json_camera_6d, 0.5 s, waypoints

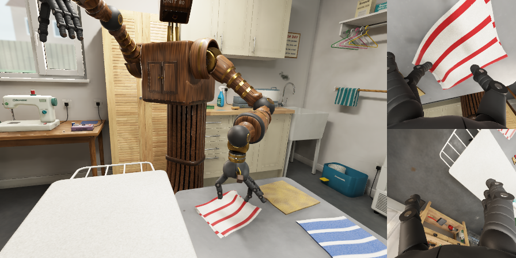R -401 -275 579, -3 97 24, 88 14 -45, 126, tips 0 -75 145, 23 74 147, 0 74 147, -23 74 147. L 149 250 735, -3 97 24, -99 -6 12, 78, tips 0 49 145, 23 -102 129, 0 -47 147, -23 -103 129. Camera 1220, 3 -97 -24
{"right": {"position": [-0.401, -0.275, 0.579], "rotation": [0.474, -0.201, 0.857, 0.880, 0.141, -0.453], "gripper": 0.126, "thumb": [0.000, -0.075, 0.145], "index": [0.023, 0.074, 0.147], "middle": [0.000, 0.074, 0.147], "ring": [-0.023, 0.074, 0.147]}, "left": {"position": [0.149, 0.250, 0.735], "rotation": [-0.133, 0.238, -0.962, -0.991, -0.059, 0.123], "gripper": 0.078, "thumb": [0.000, 0.049, 0.145], "index": [0.023, -0.102, 0.129], "middle": [0.000, -0.047, 0.147], "ring": [-0.023, -0.103, 0.129]}}

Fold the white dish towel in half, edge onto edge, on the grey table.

{"right": {"position": [-0.401, -0.275, 0.578], "rotation": [0.475, -0.201, 0.857, 0.880, 0.142, -0.454], "gripper": 0.126, "thumb": [0.000, -0.075, 0.145], "index": [0.023, 0.074, 0.147], "middle": [0.000, 0.074, 0.147], "ring": [-0.023, 0.074, 0.147]}, "left": {"position": [0.129, 0.258, 0.724], "rotation": [-0.481, 0.196, -0.855, -0.877, -0.131, 0.463], "gripper": 0.078, "thumb": [0.000, 0.050, 0.145], "index": [0.023, -0.103, 0.129], "middle": [0.000, -0.047, 0.147], "ring": [-0.023, -0.102, 0.129]}}
